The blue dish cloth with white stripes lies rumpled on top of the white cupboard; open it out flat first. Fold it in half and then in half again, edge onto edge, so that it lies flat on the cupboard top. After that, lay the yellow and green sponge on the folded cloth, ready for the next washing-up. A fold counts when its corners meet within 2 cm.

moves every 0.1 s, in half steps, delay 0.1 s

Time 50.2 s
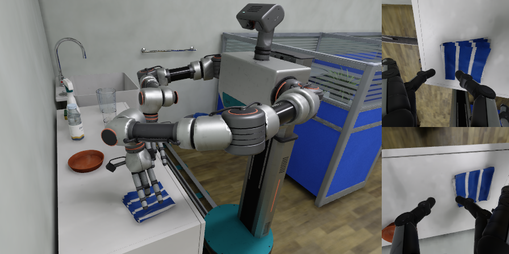C527 R468641449498598481546484413040t500470645i523603629m500528647r477603629e452591544 L466642408518598490458517589040t500529645i523402633m500472646r477398629e531569383

R524548452487498501500e513530475 L456548549494500494500
R521542458488498503500e512528481 L462540541494500494500
R517534468491500501500 L469532534495502496500
R513526475493500500500 L476524525496502498500
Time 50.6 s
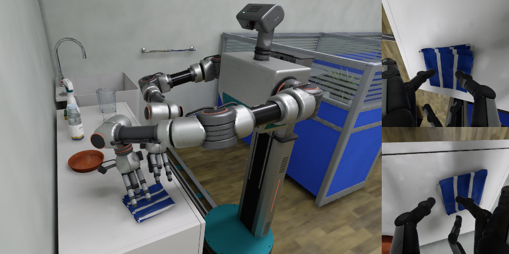C527 R472650440498597474547478414040t500470645i523603629m500528647r477603629e455596540 L458650417523596486459522589040t500529645i523402633m500472646r477398629e522575395

R508514486 L487514513
L498504504500500500500
hold
hold
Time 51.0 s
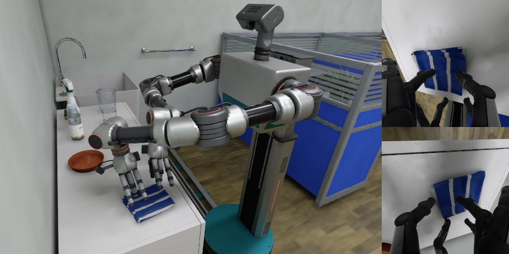C527 R473653438498596472547476415040t500470645i523603629m500528647r477603629e456599538 L456653419525596485460524589040t500529645i523402633m500472646r477398629e518577402

R501500497t500498500m500502500 L500502496t500502500m500498500
R501502494501500502500t500492500m500508500 L501502494501500502500t500508500m500492500
R502502492t500487500m500513500 L503502493t500513500m500487500
R505502492503500501500t500483500m500517500 L503502493503498501500t500517500m500483500
